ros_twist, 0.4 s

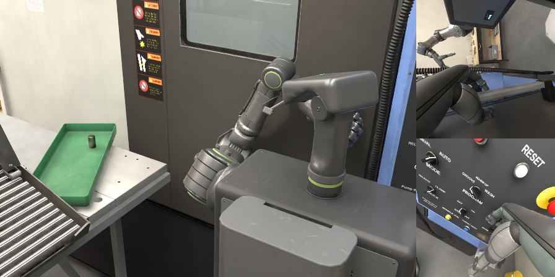R 337 -367 1289, 0 0 -100, 100 0 0, 114, tips 18 -13 147, 25 124 148, 5 125 149, -15 125 145, -33 123 122. L 497 103 1177, 60 -45 -66, 61 79 2, 39, tips 19 -26 147, 25 -87 148, 5 -79 148, -15 -84 145, -33 -86 130. Camera -669 -224 1754, 75 49 -45, 55 -84 0

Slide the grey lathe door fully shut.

right_twist: {linear: {x: 0.000, y: 0.000, z: 0.000}, angular: {x: 0.00, y: 0.00, z: 0.00}}
right_gripper: {position: 0.114}
right_thumb: {thumb_x: 0.000, thumb_y: 0.000, thumb_z: 0.000}
right_index: {index_x: 0.000, index_y: 0.000, index_z: 0.000}
right_middle: {middle_x: 0.000, middle_y: 0.000, middle_z: 0.000}
right_ring: {ring_x: 0.000, ring_y: 0.000, ring_z: 0.000}
right_little: {little_x: 0.000, little_y: 0.000, little_z: 0.000}
left_twist: {linear: {x: 0.000, y: 0.000, z: 0.000}, angular: {x: 0.00, y: 0.00, z: 0.00}}
left_gripper: {position: 0.069}
left_thumb: {thumb_x: 0.000, thumb_y: 0.023, thumb_z: 0.001}
left_index: {index_x: -0.001, index_y: -0.025, index_z: 0.002}
left_middle: {middle_x: 0.000, middle_y: -0.027, middle_z: 0.000}
left_ring: {ring_x: 0.000, ring_y: -0.024, ring_z: 0.000}
left_little: {little_x: 0.000, little_y: -0.025, little_z: 0.000}
